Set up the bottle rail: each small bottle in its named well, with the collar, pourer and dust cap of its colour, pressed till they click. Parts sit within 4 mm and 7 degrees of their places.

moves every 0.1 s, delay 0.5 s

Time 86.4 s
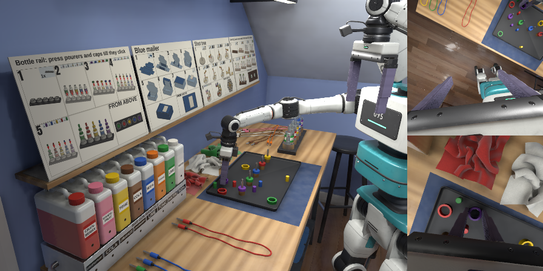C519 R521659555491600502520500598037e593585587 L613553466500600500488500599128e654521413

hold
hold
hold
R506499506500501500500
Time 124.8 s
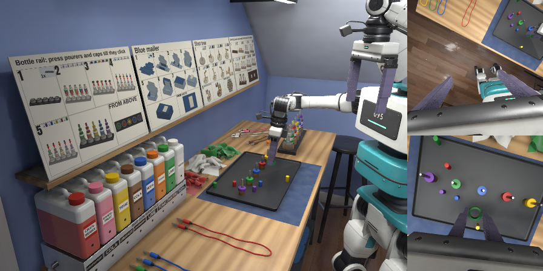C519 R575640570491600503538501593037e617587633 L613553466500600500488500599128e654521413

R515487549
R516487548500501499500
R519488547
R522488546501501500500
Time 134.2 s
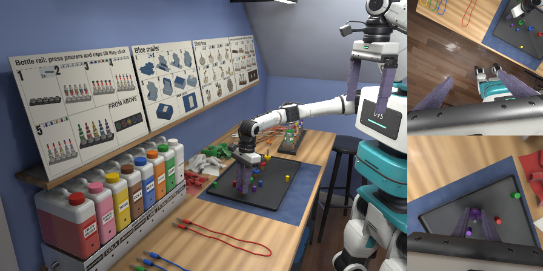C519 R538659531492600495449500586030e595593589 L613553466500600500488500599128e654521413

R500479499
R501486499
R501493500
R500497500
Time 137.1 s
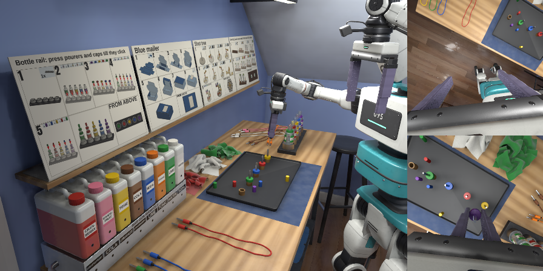C519 R582623605491600501517501598030e647577651 L613553466500600500488500599128e654521413

R527493547501513499500
R527493547501513499500
R527493547501513500500
R527493547500513500500
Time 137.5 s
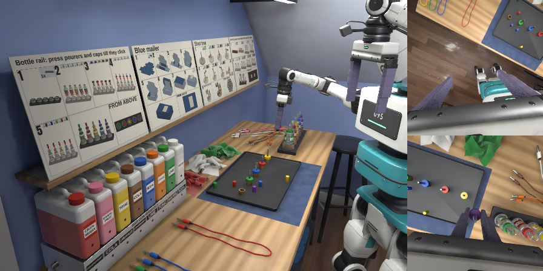C519 R595620627492600503537500593030e669573655 L613553466500600500488500599128e654521413

R528492547500513500500e524491493
R529492547501513499500e523488492
R529492546501513499500e520482491
R529491546501513500500
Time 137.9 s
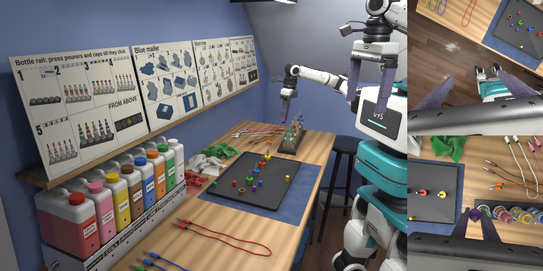C519 R608617650492600505557501582030e685571653 L613553466500600500488500599128e654521413

R528492548501513500500
R527494548501513500500
R527494547501513500500
R527493546501513499500
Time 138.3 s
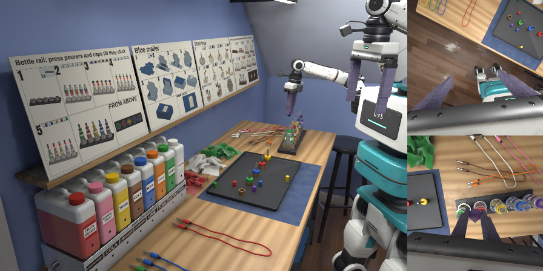C519 R621613671494600505572501569030e695565649 L613553466500600500488500599128e654521413

R527496547501513499500
R525502548501512500500
R523511543502511500500
R520519535502510499500
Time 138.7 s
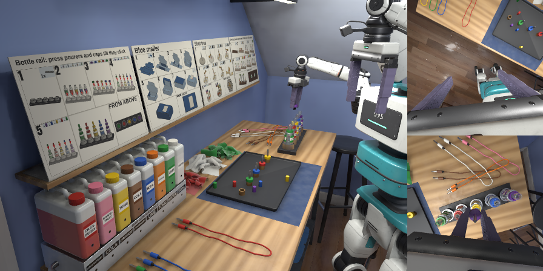C519 R632611690494600506583501555030e697563648 L613553466500600500488500599128e654521413

R513521522501506499500
R505518510501502499500
R500511503501501500500
R500504500
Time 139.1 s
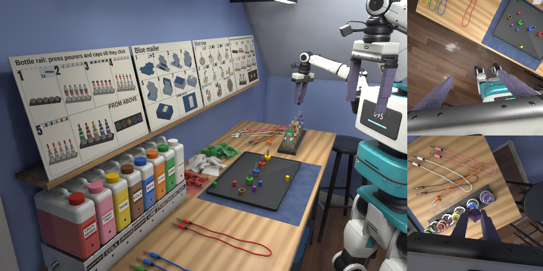C519 R645611713496600507593501537030e692562650 L613553466500600500488500599128e654521413

R500501500500500500500
hold
hold
hold
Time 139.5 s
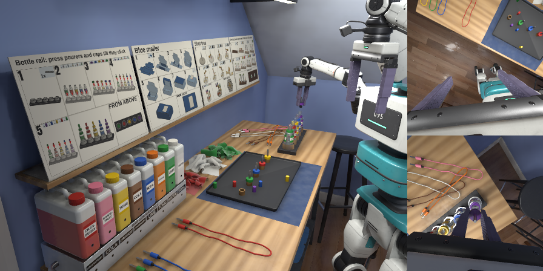C519 R649618719497600508595500531030e690565651 L613553466500600500488500599128e654521413

R499505500
R499511500
R500512500
R500509500
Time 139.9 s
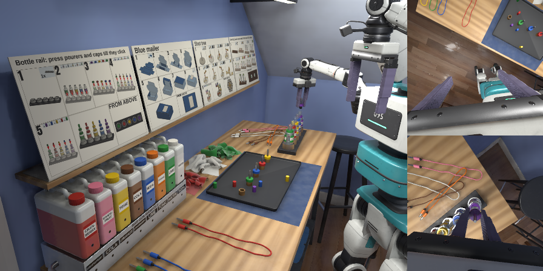C519 R649619719497600508595500531030e690565651 L613553466500600500488500599128e654521413

R500505500
hold
hold
hold
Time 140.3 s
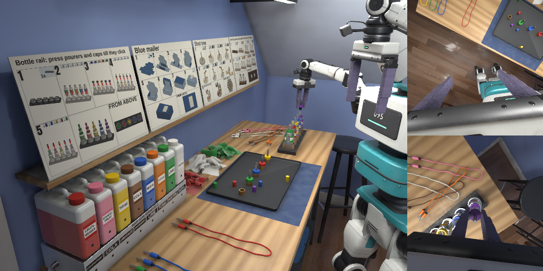C519 R649623719497600508595500531030e691566651 L613553466500600500488500599128e654521413

R500505500
R500511500
R500513500
R500511500
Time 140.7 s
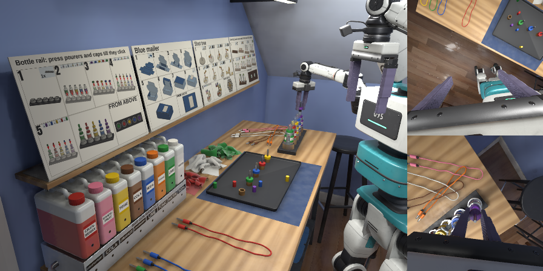C519 R649624719497600508595500531030e691566651 L613553466500600500488500599128e654521413

R500508499
R500507500
R500503500
R500498500
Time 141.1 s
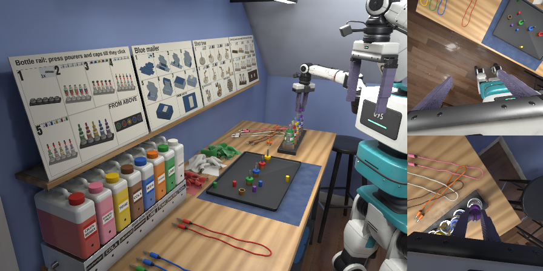C519 R649627719497600509595500531030e691567651 L613553466500600500488500599128e654521413

R500493500
R500488499
R500491499
R501496500
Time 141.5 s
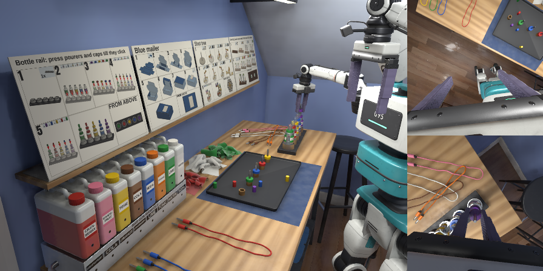C519 R649627719497600509595500531030e692568651 L613553466500600500488500599128e654521413

hold
hold
hold
R500504499
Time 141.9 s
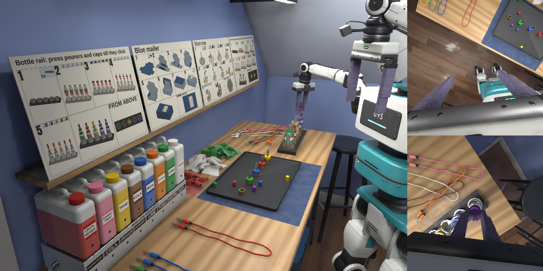C519 R648624719497600509595500531030e691567651 L613553466500600500488500599128e654521413

R500510499500500500516
hold
hold
hold
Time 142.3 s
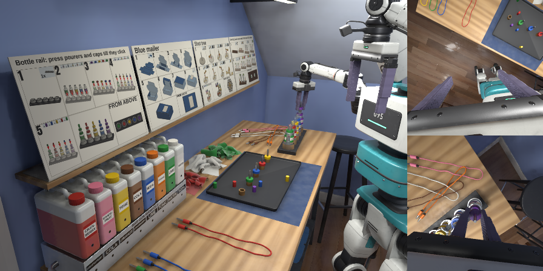C519 R649624719497600509595500531030e691567651 L613553466500600500488500599128e654521413

R500500499
hold
hold
hold
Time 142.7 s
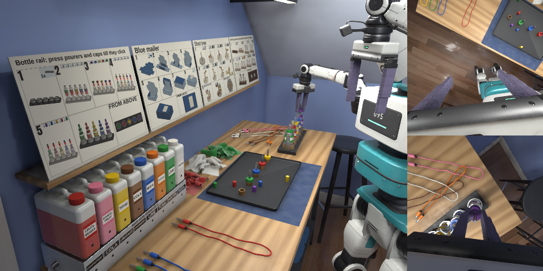C519 R649627719497600509595500531030e692567651 L613553466500600500488500599128e654521413

R501492500
R500482499
R497470495500498500500
R493463488500496500500
R486466475500492500500
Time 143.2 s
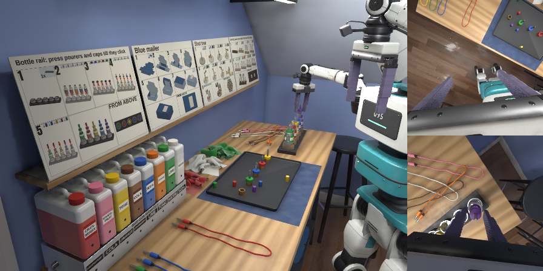C519 R649627719497600509595500531046e692567651 L613553466500600500488500599128e654521413

R478474464500488500500
R474486458500486500500
R472496456499485500500e509496496
R471504454499485500500e507493496
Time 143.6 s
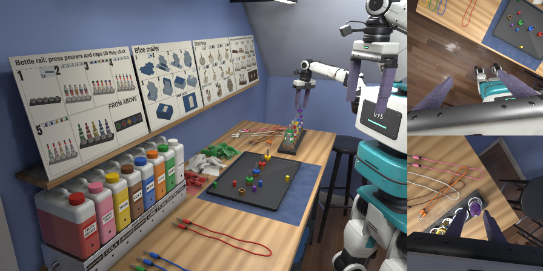C519 R647615716496600509594500534046e691564650 L613553466500600500488500599128e654521413

R471508453499485500500e505496497
R471509453499485500500
R471510454499485500500
R471511454498485500500
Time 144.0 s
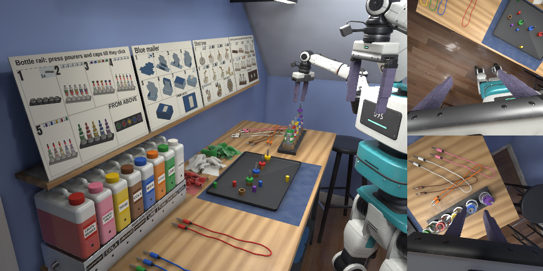C519 R638607701495600509587500549046e696561648 L613553466500600500488500599128e654521413

R472510455498485501500
R471511454499485501500
R470511454499485500500
R470511455499485500500
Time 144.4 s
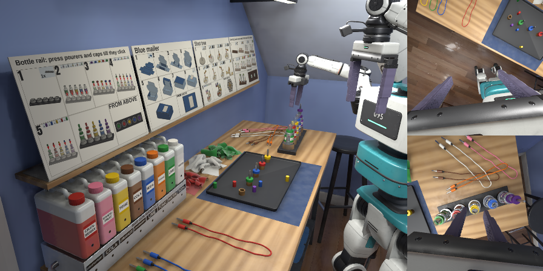C519 R626610681494600508573499568046e697560648 L613553466500600500488500599128e654521413

R471510456499485500500
R472511455499485500500
R472512455500485500500
R472510455500485501500
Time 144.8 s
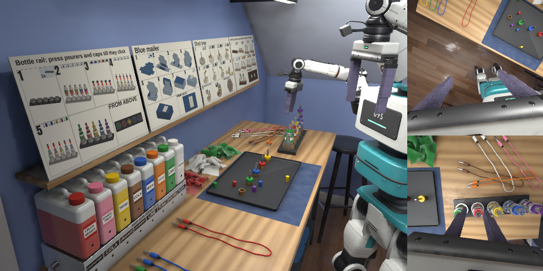C519 R613615660493600506556499583046e690562651 L613553466500600500488500599128e654521413

R474509454499485501500
R474509454499486500500
R473509455499485500500
R473509456500485500500
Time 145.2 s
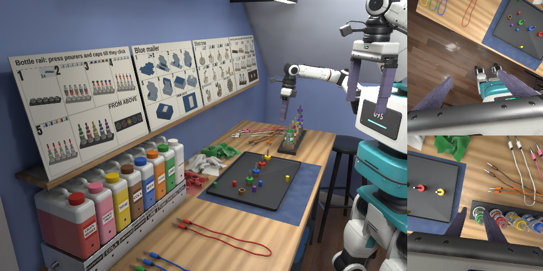C519 R601620640492600503535499594046e675567654 L613553466500600500488500599128e654521413

R473509456500486500500e453520488
R473509456500486501500e454515483
R472510457500485501500e458514481
R473512456499485500500
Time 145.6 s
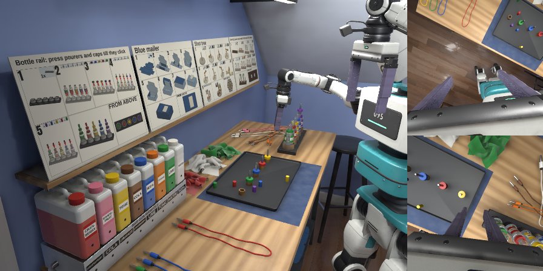C519 R587624617492600501510500600046e655576653 L613553466500600500488500599128e654521413

R473514456499486500500
R474518458500486501500
R476522461500486501500
R480529467500489501500
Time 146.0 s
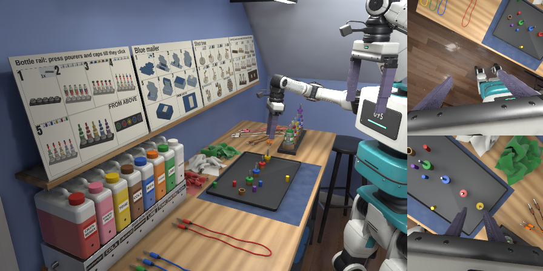C519 R577628600491600500490499600046e634584646 L613553466500600500488500599128e654521413

R484534474499492501500
R491529485499495501500
R497520495
R499511499
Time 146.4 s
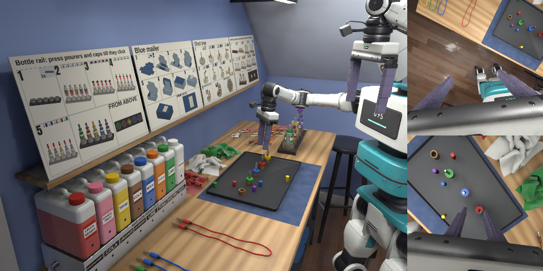C519 R564637579493600497466500594046e618590633 L613553466500600500488500599128e654521413

hold
R499501500
hold
hold
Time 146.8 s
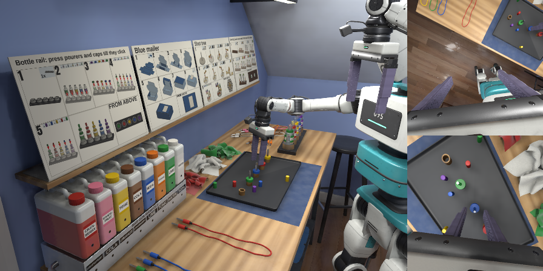C519 R559648571493600496458500591046e614596628 L613553466500600500488500599128e654521413

hold
R501504500
R501510499
R500515500
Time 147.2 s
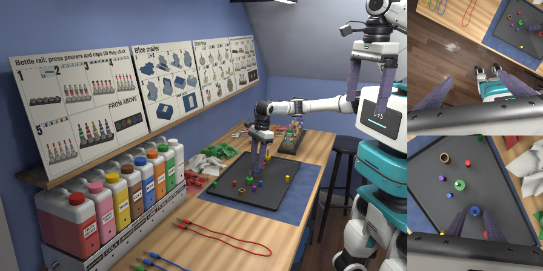C519 R559650571492600496458500591046e615596628 L613553466500600500488500599128e654521413

R499518500
R499516500
R500512499
R500506499
hold
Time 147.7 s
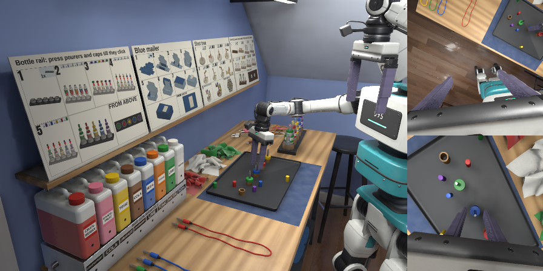C519 R559653571492600496458500591046e615598628 L613553466500600500488500599128e654521413

hold
R500500501500500500475
hold
R500500500
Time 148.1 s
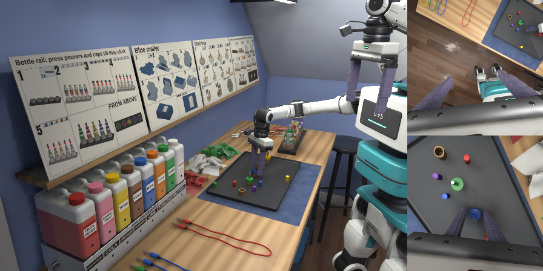C519 R559659571492600496458500591046e616600627 L613553466500600500488500599128e654521413

hold
hold
hold
R500499500
R500494500
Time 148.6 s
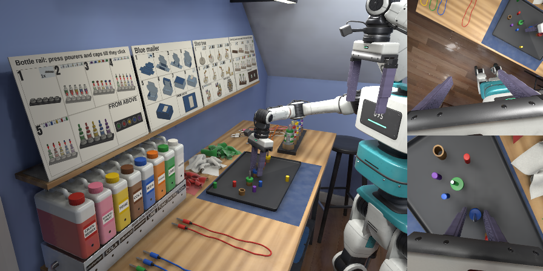C519 R559659571492600496458500591046e616600628 L613553466500600500488500599128e654521413

R500488501
R500481501
R500475499e496488501
R501472499
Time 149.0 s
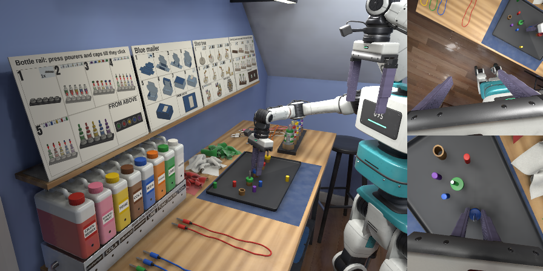C519 R559659571492600496458500591030e616600628 L613553466500600500488500599128e654521413

R501472500
R500478501
R500486501
R500493500
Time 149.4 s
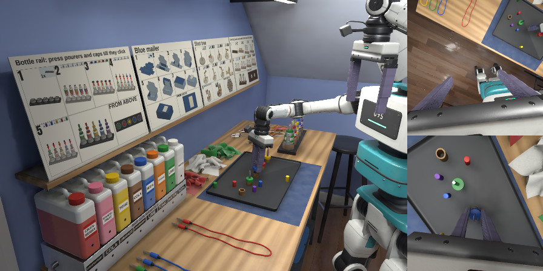C519 R559653571492600496458500591030e615596628 L613553466500600500488500599128e654521413

hold
hold
hold
R501492502
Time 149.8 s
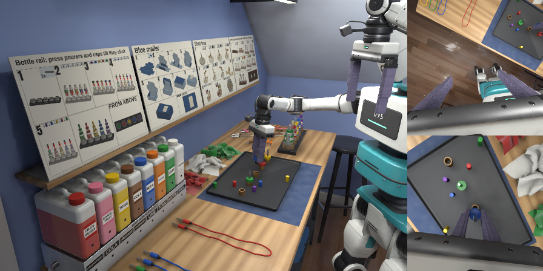C519 R559642571492600496458500591030e613593628 L613553466500600500488500599128e654521413

R504485507500502500500
R512480520500506500500
R520480533500510500500
R525483540500513500500
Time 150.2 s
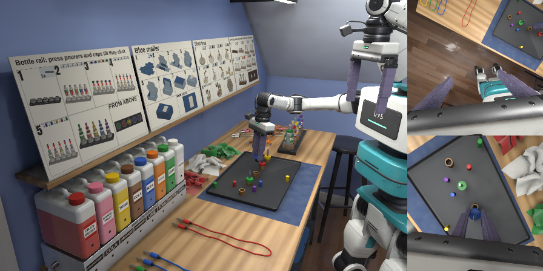C519 R559641571492600496458500591030e613593628 L613553466500600500488500599128e654521413

R528487544500515499500
R528490545500515499500
R528492546500515499500
R528492546500515499500
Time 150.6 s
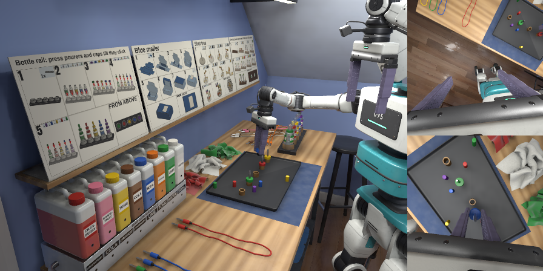C519 R564633580491600497466500594030e619589634 L613553466500600500488500599128e654521413

R528491545500515499500
R528491545501514499500
R529491545501514499500
R530491546500515499500
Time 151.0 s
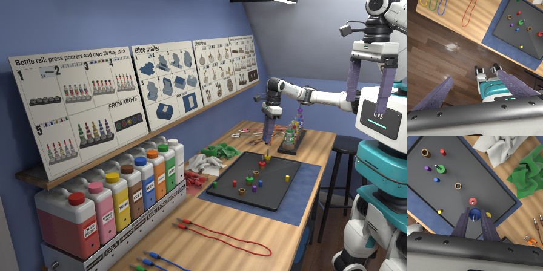C519 R578628602490600499492500600030e637584647 L613553466500600500488500599128e654521413

R529491546500515500500e550481502
R529490547500515500500e545486498
R529490547500515500500
R529490546501515499500
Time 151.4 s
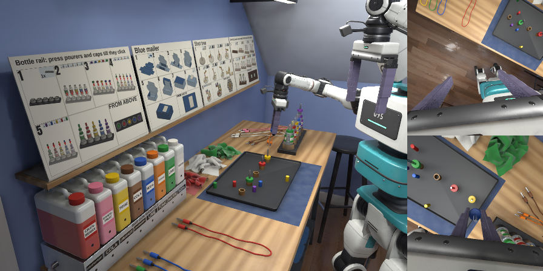C519 R589624620491600501512500599030e659574654 L613553466500600500488500599128e654521413

R528489545501515499500
R529490544501515500500
R529491543501515500500
R529490542500515500500
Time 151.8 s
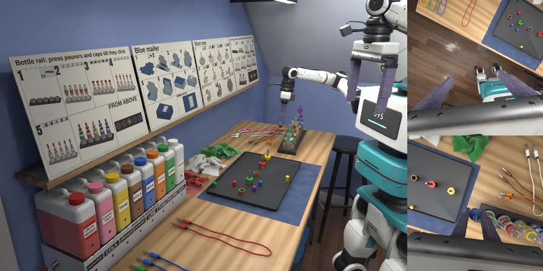C519 R604619643491600503537501593030e680566653 L613553466500600500488500599128e654521413

R529490543500514499500
R528491544501515499500e512498495
R528492546501515499500e507499497
R529494548501515500500e504498498
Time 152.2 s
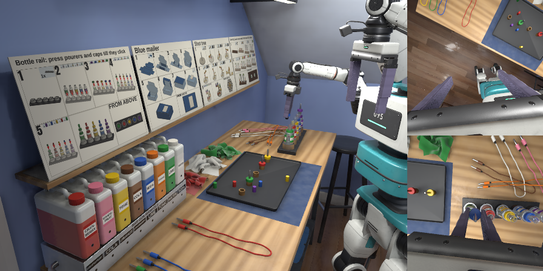C519 R616615663492600505558501582030e693562650 L613553466500600500488500599128e654521413

R529498547501515500500
R526507543501513499500
R522516536501511499500
R513519522501507500500
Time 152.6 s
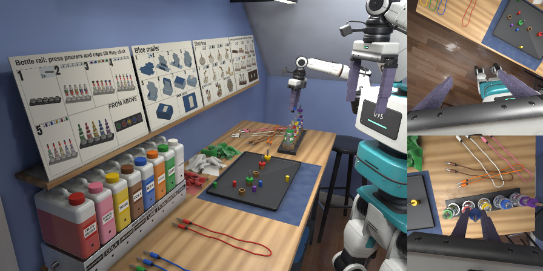C519 R629611683494600506575501567030e699561647 L613553466500600500488500599128e654521413

R504517510501503500500
R500511503
R499505500
hold
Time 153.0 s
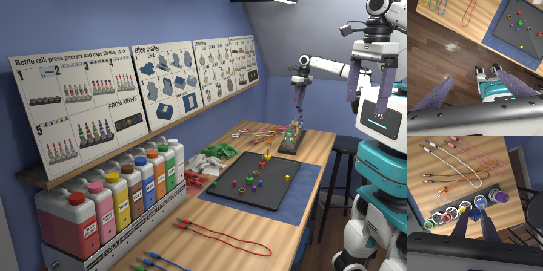C519 R639614699495600506585501552030e698561647 L613553466500600500488500599128e654521413

R500500500
hold
hold
R500506500
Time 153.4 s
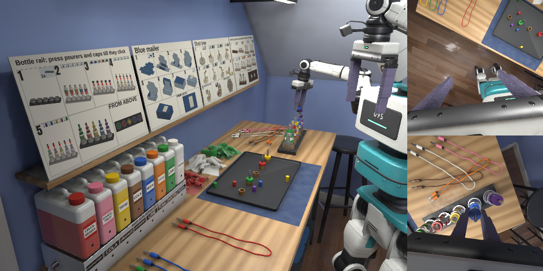C519 R640619702496600508587500550030e699562648 L613553466500600500488500599128e654521413

R500513500
R500513500
R500510500
R500505500
R500502500
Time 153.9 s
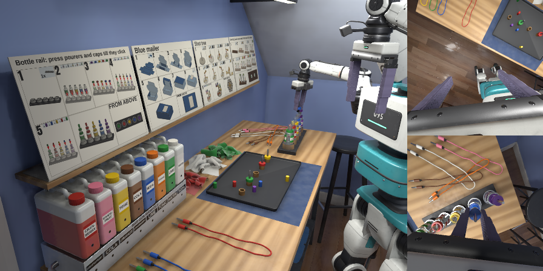C519 R640620702496600507587500550030e699562648 L613553466500600500488500599128e654521413

hold
hold
hold
R500505500
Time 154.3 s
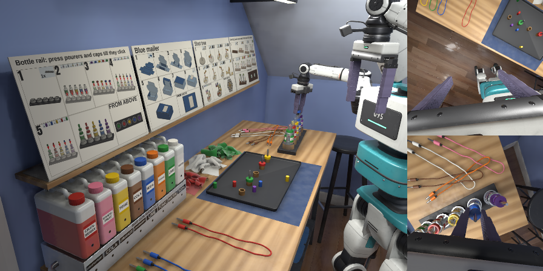C519 R640625702495600507587500550030e699564648 L613553466500600500488500599128e654521413

R500510500
R499512500
R499512500
R499512500
hold
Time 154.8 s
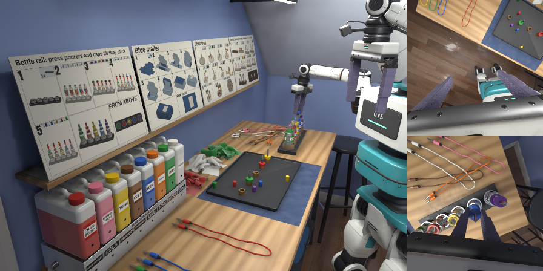C519 R640626702496600507587500550030e699564648 L613553466500600500488500599128e654521413

R499507500
R500502500
R500497500
R500493500
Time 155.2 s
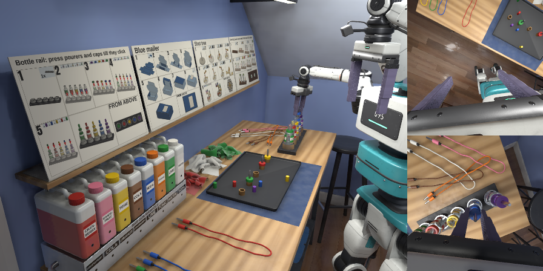C519 R640627702495600509587500550030e700564648 L613553465500600501488499599128e654521413

R499492500
R500495500
hold
hold
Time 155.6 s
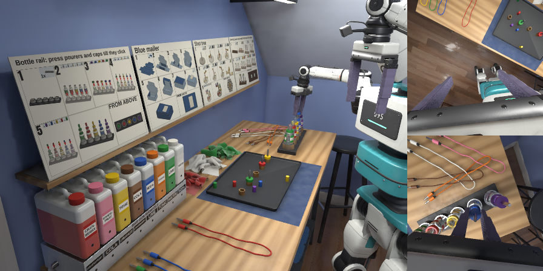C519 R640627702496600508587500550030e700564648 L613553466500600500488500599128e654521413

hold
R500504500
R500509500500500500516
R499507500
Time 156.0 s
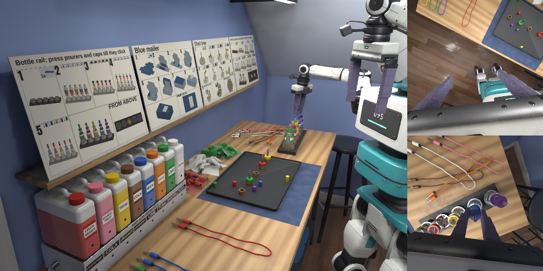C519 R640625702495600507587500550030e699563648 L613553466500600500488500599128e654521413

hold
hold
hold
hold
hold
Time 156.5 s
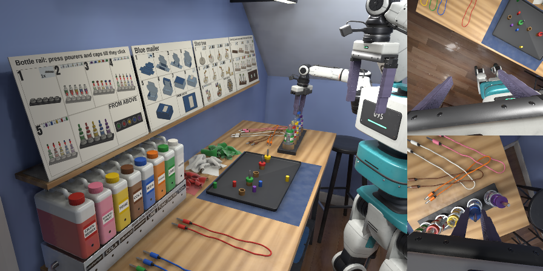C519 R640627702496600507587500550030e699564648 L613553466500600500488500599128e654521413

hold
R501492500
R500482500
R497471496500499500500
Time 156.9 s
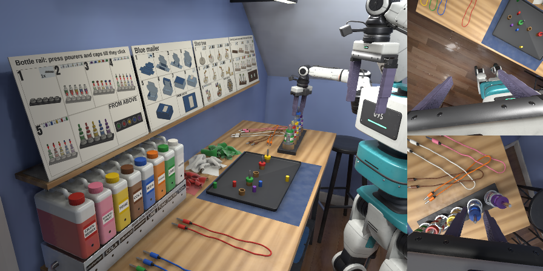C519 R640627702496600507587500550046e699564648 L613553466500600500488500599128e654521413

R491463490500496500500
R483465478500492500500
R477474467500488500500
R473487460500485500500
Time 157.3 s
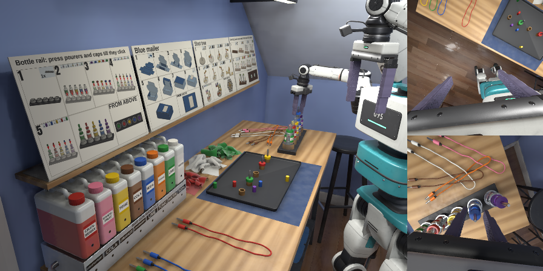C519 R640623702495600507587500550046e699563648 L613553466500600500488500599128e654521413

R471498457500484500500
R471506457499484500500
R471512458499484500500
R471514458499485500500
